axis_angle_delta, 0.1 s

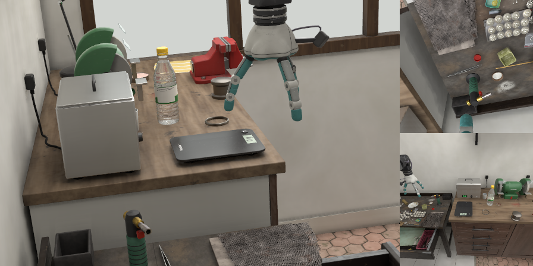R 380 512 232, 0 0 -100, 0 100 0, 142, tips 0 -82 147, 71 41 147, -71 41 147. Camera -225 1534 598, 57 -75 -33, -81 -59 -7

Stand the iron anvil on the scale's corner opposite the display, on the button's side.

position: 0.0 0.0 -0.1
